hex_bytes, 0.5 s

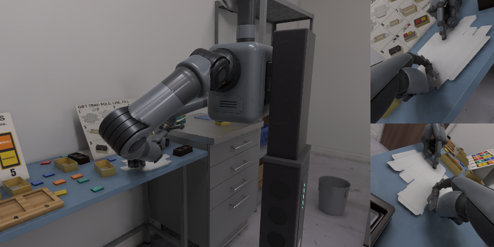R -152 429 1231, -8 99 -9, -64 -12 -76, 0, tips 35 77 95, 30 113 119, 6 40 64, -13 38 59. L -209 430 1010, -6 99 12, 42 14 -90, 0, tips 35 -77 95, 30 -113 120, 6 -40 64, -13 -37 59. Base. Camera 1229, 0 21 98, 100 2 0

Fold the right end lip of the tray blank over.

72D7DA7FC7FA856583FFF8008008007F17C28098008008008008008009AC86F7EC80D7AC568FFF800800800800800800800800800800800800800800800
